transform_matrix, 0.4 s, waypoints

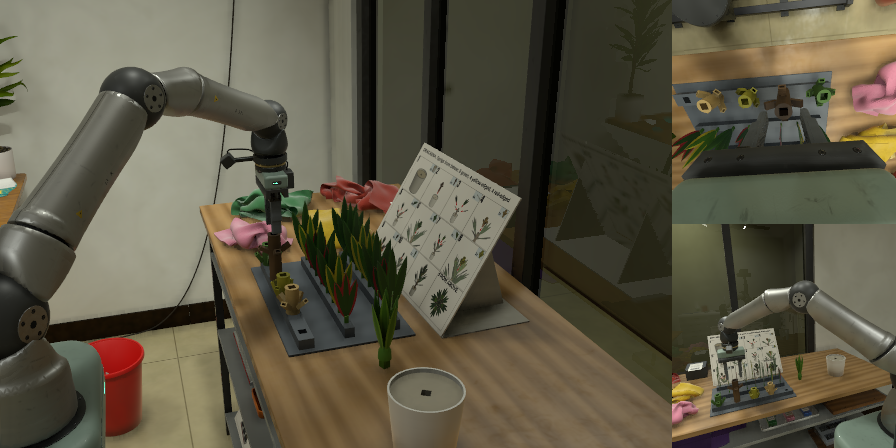R 498 465 156, 0 0 -100, 0 100 0, 46. Base. Camera 230 -918 703, 26 89 -37, 96 -29 -2
matrix: -1.000 0.000 -0.001 0.498 0.000 1.000 0.001 0.465 0.001 0.001 -1.000 0.156; gripper: 0.046
base: 0.000 0.000 0.000

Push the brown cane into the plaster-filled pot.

matrix: -1.000 0.008 -0.001 0.498 0.008 1.000 0.001 0.466 0.001 0.001 -1.000 0.132
